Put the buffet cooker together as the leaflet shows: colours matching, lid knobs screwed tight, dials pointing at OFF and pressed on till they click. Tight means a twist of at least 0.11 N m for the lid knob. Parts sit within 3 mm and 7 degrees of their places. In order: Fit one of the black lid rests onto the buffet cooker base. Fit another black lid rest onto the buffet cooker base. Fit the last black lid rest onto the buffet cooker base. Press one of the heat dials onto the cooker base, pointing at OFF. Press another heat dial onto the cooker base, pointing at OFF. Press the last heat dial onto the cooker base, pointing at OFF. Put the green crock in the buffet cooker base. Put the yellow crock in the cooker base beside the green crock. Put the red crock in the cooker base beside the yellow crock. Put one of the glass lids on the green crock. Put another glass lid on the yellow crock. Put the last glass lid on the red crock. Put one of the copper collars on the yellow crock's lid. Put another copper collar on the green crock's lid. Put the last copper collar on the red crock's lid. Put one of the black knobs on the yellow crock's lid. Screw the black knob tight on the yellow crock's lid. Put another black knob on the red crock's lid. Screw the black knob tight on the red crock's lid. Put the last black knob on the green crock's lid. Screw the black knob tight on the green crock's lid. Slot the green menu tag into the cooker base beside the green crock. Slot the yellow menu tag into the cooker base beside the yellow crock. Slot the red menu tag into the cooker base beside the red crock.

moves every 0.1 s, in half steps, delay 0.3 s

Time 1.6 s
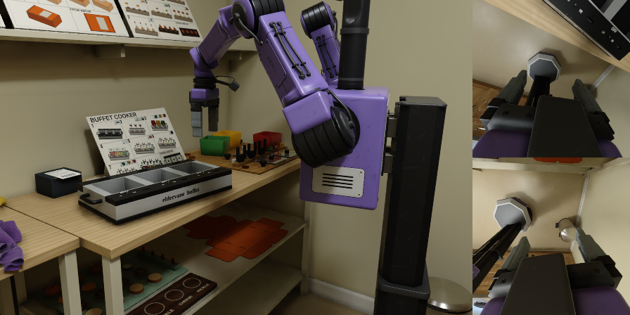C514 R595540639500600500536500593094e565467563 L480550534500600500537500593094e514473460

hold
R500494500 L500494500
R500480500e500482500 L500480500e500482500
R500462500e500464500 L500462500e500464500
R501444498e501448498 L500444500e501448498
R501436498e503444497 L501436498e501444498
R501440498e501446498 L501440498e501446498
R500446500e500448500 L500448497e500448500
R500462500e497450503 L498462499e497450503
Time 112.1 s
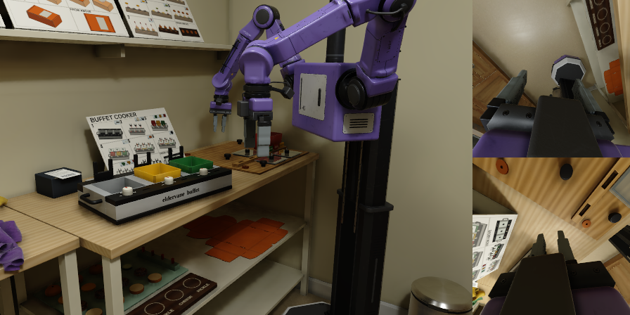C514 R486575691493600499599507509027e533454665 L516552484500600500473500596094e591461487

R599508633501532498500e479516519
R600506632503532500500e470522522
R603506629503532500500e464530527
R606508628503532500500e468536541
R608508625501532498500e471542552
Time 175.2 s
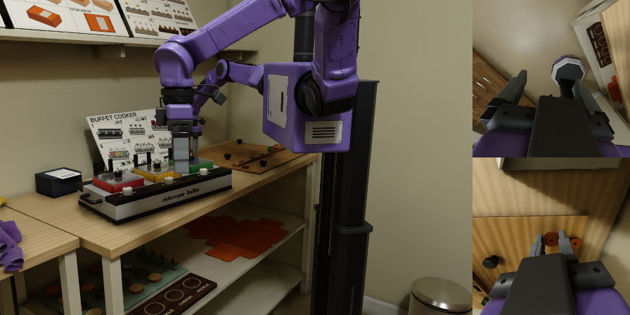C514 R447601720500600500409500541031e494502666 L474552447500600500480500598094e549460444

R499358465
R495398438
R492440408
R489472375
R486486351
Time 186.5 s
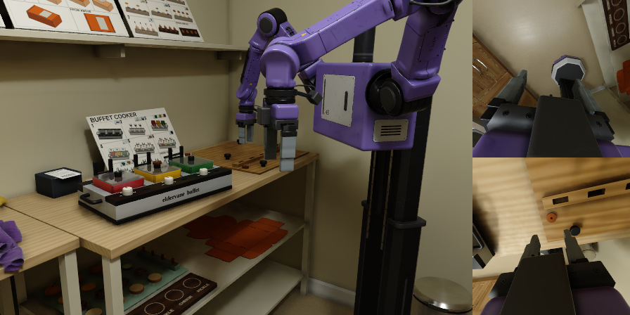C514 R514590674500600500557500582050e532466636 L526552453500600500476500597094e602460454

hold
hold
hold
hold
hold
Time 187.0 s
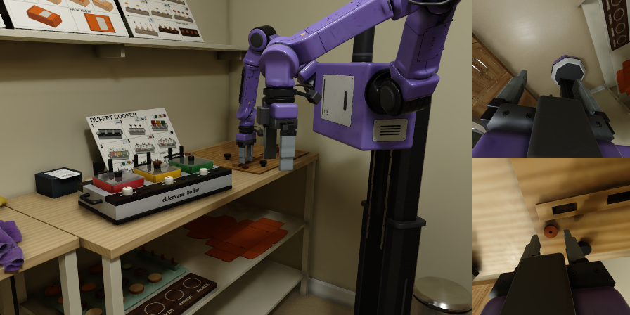C514 R514608675501600500557500582050e528475646 L526552454500600500476500597094e601460454

hold
R497516500
R497528500500502500500
R497538500
R499534502
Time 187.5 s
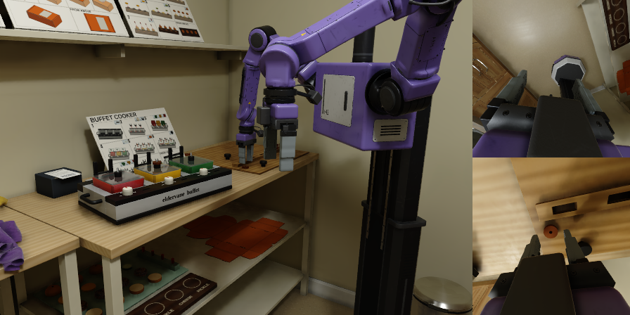C514 R514608675500600500557500582050e528476646 L526552454500600500476500597094e601460454

R499524502
hold
hold
hold
R500500500502500501460
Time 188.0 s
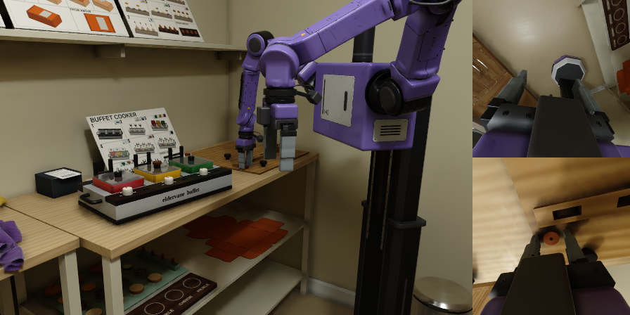C514 R513614675500600500557500582050e526480649 L526552454500600500476500597094e601460454

R500500500502500501460
R500500500500500500460
R500500500500500500490
R500500500500500500490
R500500500500500500490
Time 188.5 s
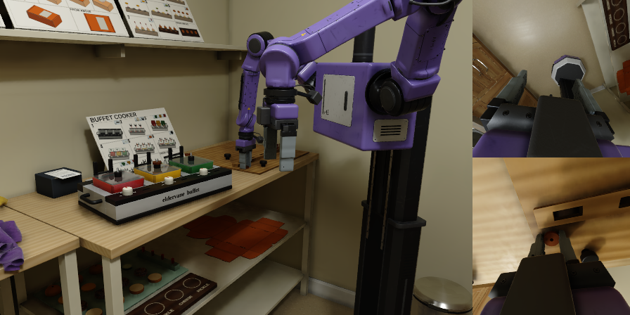C514 R513614675500600500557500582031e526480649 L526552453500600500476500597094e601460454

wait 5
R495480493
R484458481
R461434456
R442424429e490452389
R422422406e492458369
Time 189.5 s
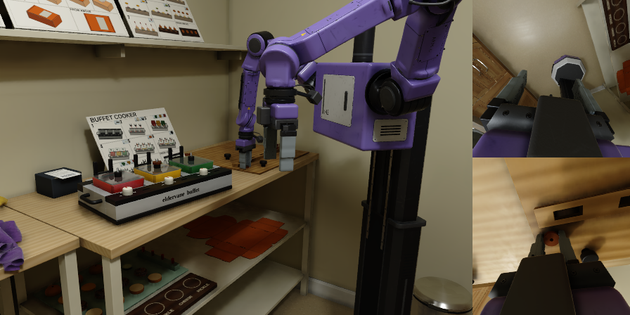C514 R512612674500600500557500582031e527478647 L526552454500600500476500597094e601460454

R416426396e496466364
R410432390e505476372
R410436390e510484382
R407438391e513492393
R405440389e514498404
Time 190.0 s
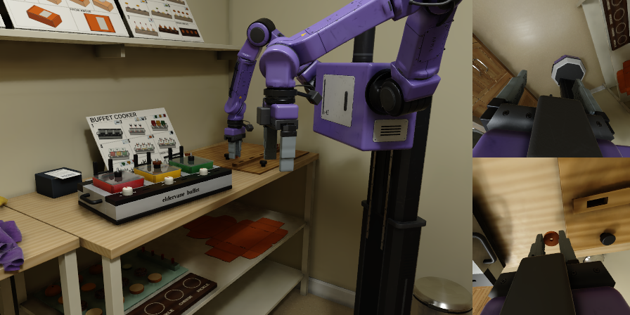C514 R497596656500600501557499582031e526470622 L526552453500600500476500597094e601460454

R405442386e515504415
R405444386e512508425
R405446386e508514436
R407448388e503520447
R411460394e496526459
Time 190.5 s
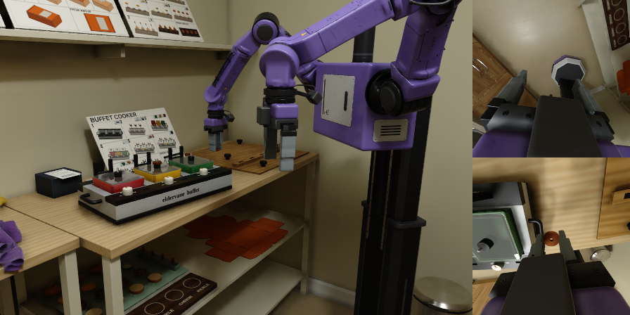C514 R478584633500600501557499582031e528470601 L526552453500600500476500597094e601460454

R422472406e489530470
R444496433e484530481
R467518461e484526491
R486522485e487518497
R495514496
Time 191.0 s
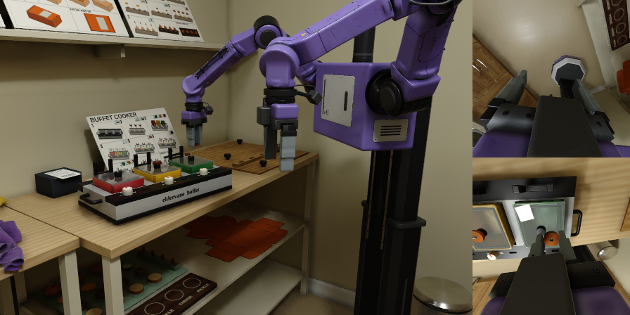C514 R460576612500600501557499582031e527475592 L526552453500600500476500597094e602460454

hold
hold
hold
hold
R503502500
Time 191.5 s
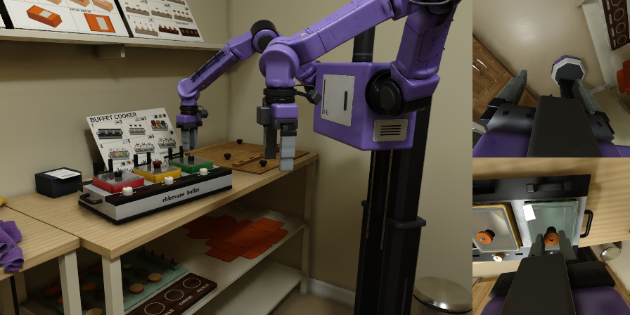C514 R459579610500600500557500582031e526477592 L526552454500600500476500597094e601460454

R504504498
R507506495e500496506
R507508495e499494510
R505510497
R503514500
R500516500
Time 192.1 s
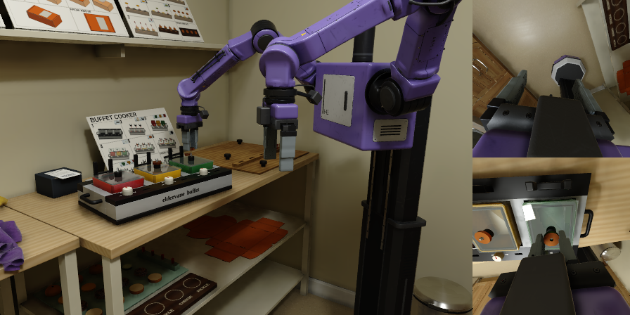C514 R459580609500600500557500582031e526477592 L526552453500600500476500597094e601460454

R499516502
R500514500
R500514500
R500514500
R500514500
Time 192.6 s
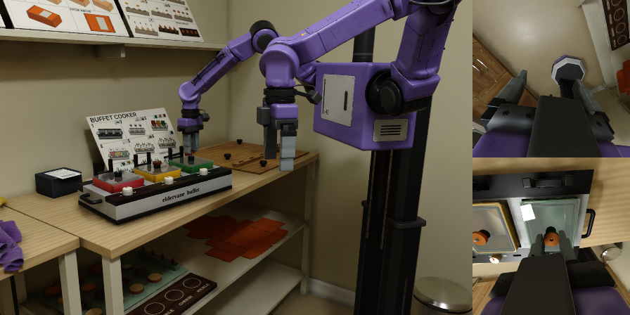C514 R460583609500600500557500582031e525478593 L526552453500600500476500597094e601460454

R500514500
R500514500
R500514500
hold
hold
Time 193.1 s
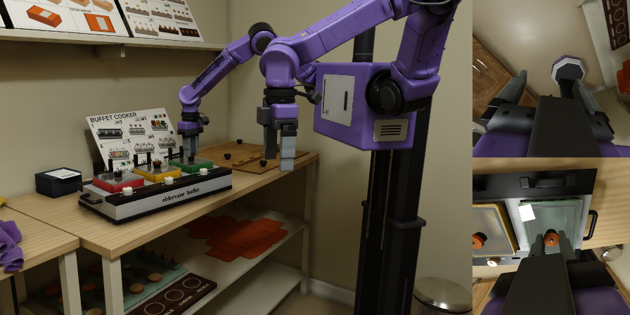C514 R460586609500600500557500582031e524479593 L526552453500600500476500597094e601460454

R500500500
hold
hold
hold
hold
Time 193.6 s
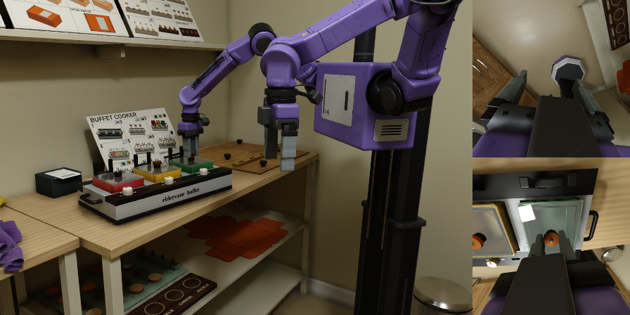C514 R460586609500600500557500582031e524479593 L526552453500600500476500597094e601460454

hold
R500502500500500500515
hold
hold
hold
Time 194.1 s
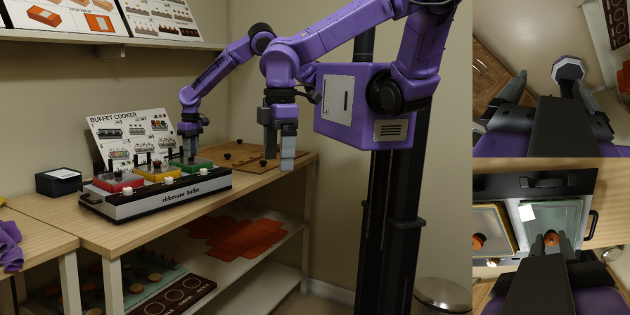C514 R460586609500600500557500582036e524479593 L526552453500600500476500597094e601460454

R502498501
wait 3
R503480503500500500504
R509462511
R533448539
R559450569
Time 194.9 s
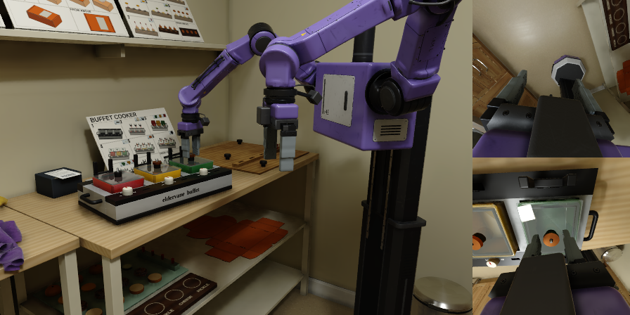C514 R460585609500600500557500582048e524479593 L526552453500600500476500597094e601460454

R582462598
R593474612
R600488620e531450550
R601494622498502499500e527458555
R601498622
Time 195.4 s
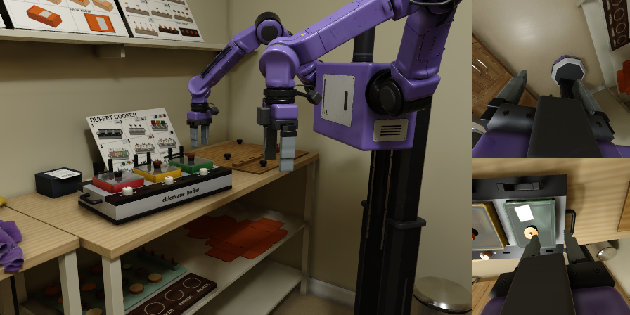C514 R471576623499600500557500582050e531467599 L526552453500600500476500597094e601460454

R598498616
R584500596
R563500573
R539500544
R519500521
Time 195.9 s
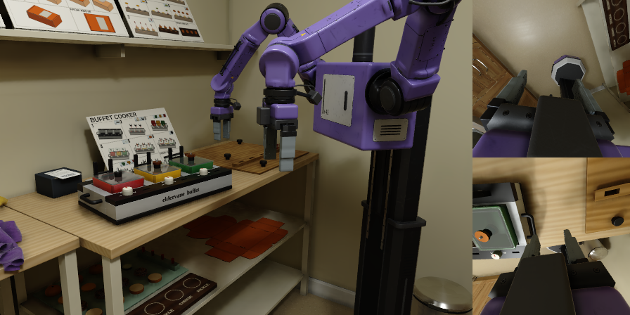C514 R491575647499600499558501581050e537459612 L526552453500600500476500597094e601460454

hold
hold
hold
hold
hold
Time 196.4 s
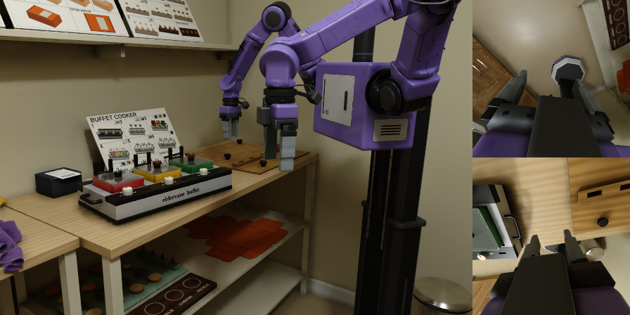C514 R496575653500600499558501582050e538458615 L526552453500600500476500597094e601460454

hold
B499500494
B498500483
B496500470
R502500504 L499498504 B494500458
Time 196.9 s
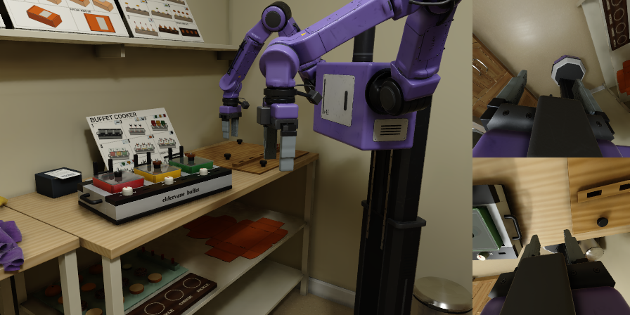C514 R497575653500600500558500581050e538458615 L526552454500600500476500597094e601460454

B492500448
R503500505 B491500438
B490501430
B489501423
R502500501 L500500503 B489501420
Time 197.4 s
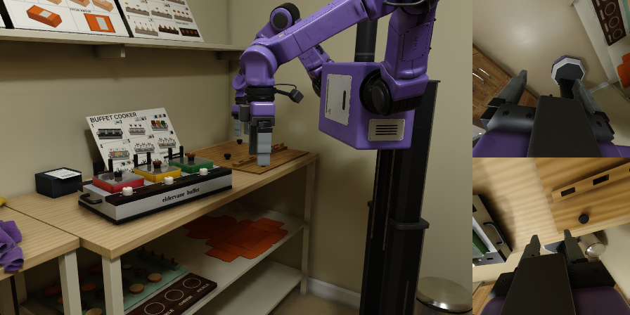C514 R515575671500600500570500571050e550458627 L513552469500600500491500600094e588460458

B489501418
B488501417
L500500500 B488501418
B489501422
B490501428
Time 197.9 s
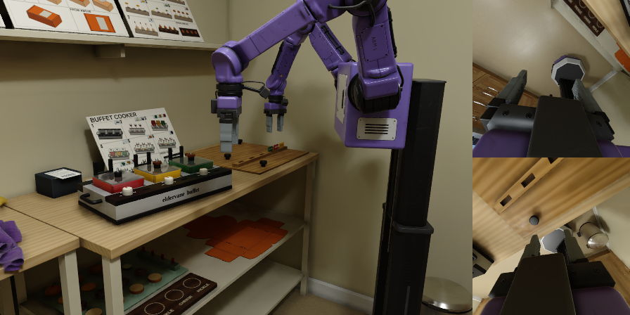C514 R556575695500600500587500549050e577458642 L496552502500600500520500598094e565460470

B491501435
B492501444
L500500497 B493500454
R497500497 B495500465
B497500477
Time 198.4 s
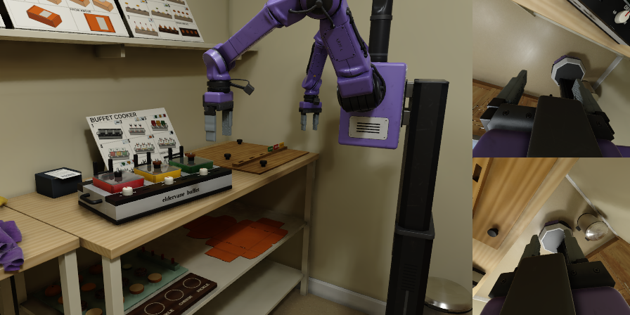C514 R595575705499600500597501526050e603458650 L490552533500600500543500590094e548460485

L498500496 B499500489
R496500499 B506500498
L498502496 B519500501
B534500500
B547500499
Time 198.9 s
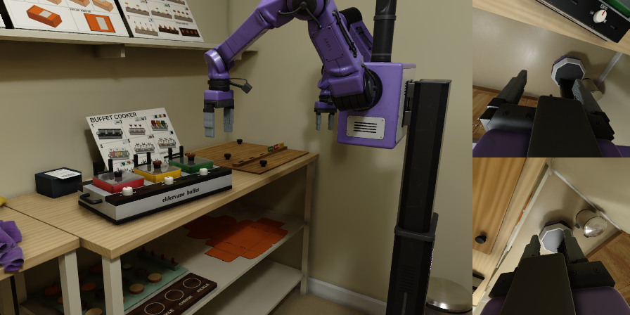C514 R607575706499600500598501519050e610458651 L490552542500600500550500587094e544460490

B556500499
B563500500
B565500500
R501498498 L501498498 B563500500
B556500500
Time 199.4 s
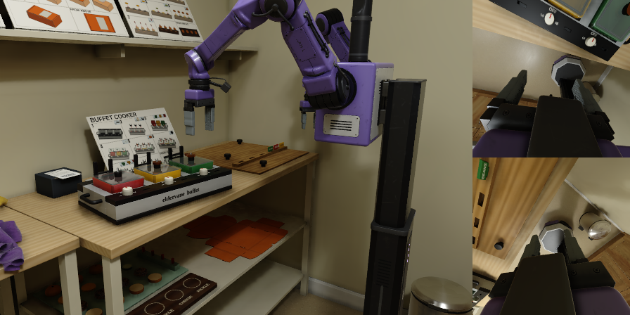C514 R585575719500600500598500519050e589458662 L468552554500600500550500587094e523460502

B546500500
B534500500
B519500500
B507500502
B500500508
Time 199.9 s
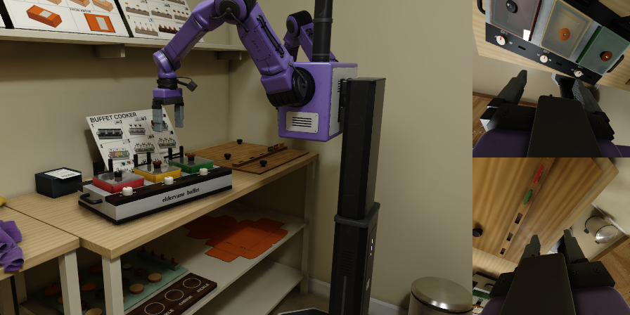C514 R561576732500600500598500519050e566458675 L445553567501600500550500587094e500460515

B499500517
B499500528
R494500500 B500500537
R492500501 L496504499 B500500546
B500500553
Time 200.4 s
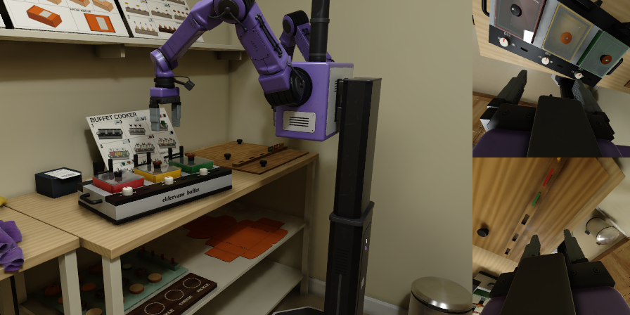C514 R556575731499600500597501523050e561458675 L446552562500600500546500589094e502460513

R500498497 B500500560
L504498495 B500500566
B500500572
B500500578
R498500499 L498500499 B500500582
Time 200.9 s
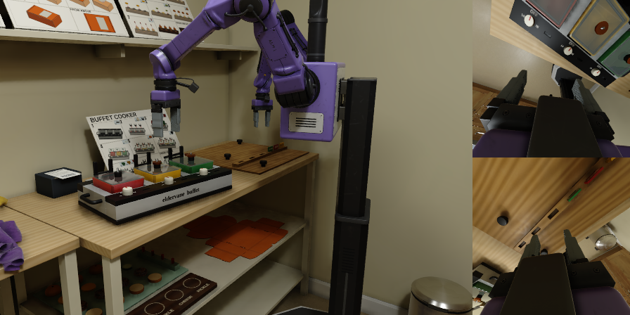C514 R527575723500600500591501541050e544458670 L453552536500600500528500596094e518460498

R498500499 B500500585
B500500586
B500500587
B500500587
B500500587
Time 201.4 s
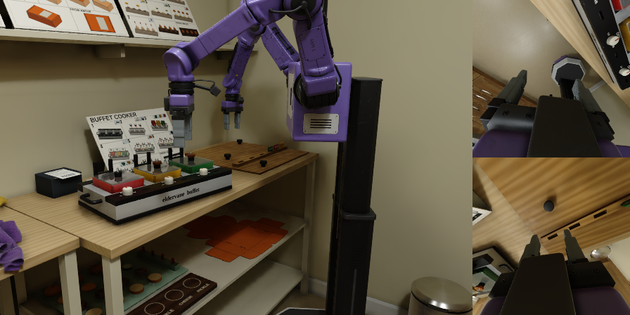C514 R490575702500600500576500565050e522458655 L472552501500600500500500600094e546460483

B500500585
B500500581
B500500577
B500500572
B500500566
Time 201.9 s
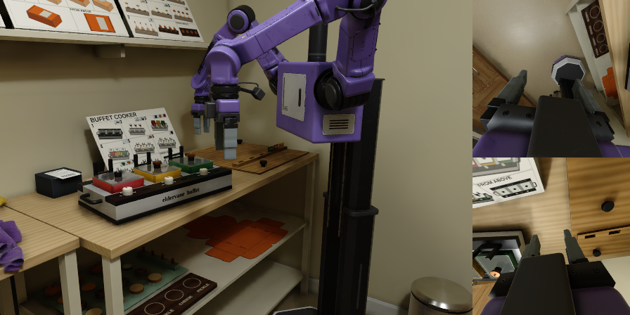C514 R460575669500600500553500585050e504458634 L503552472500600500470500595094e578460477

B500500558
B500500551
R500500503 L499500502 B500500543
B500500535
B500500525
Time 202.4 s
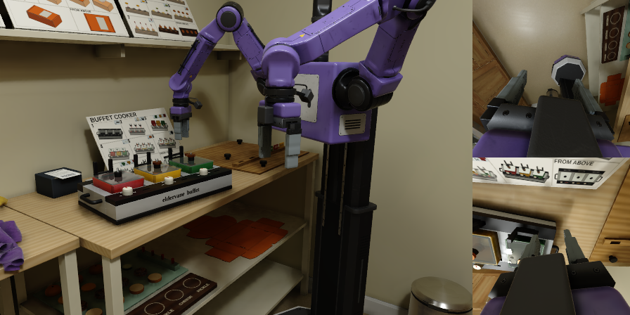C514 R444575639500600500532500595050e495458615 L531552457500600500449500586094e603460479

R500500503 L499498502 B500500516
R502500504 L496498502
hold
hold
hold
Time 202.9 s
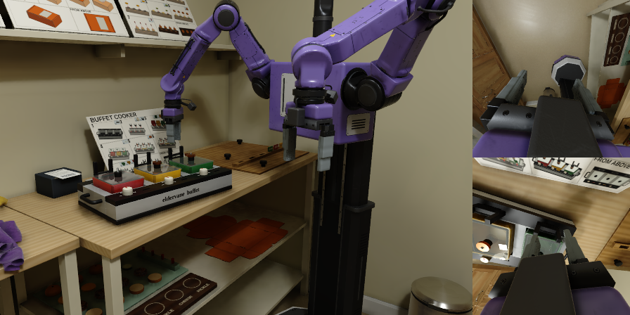C514 R441575628500600500524500597050e493458608 L542552453500600500442500582094e611460481

hold
hold
R500500524
R500504555
R503506600
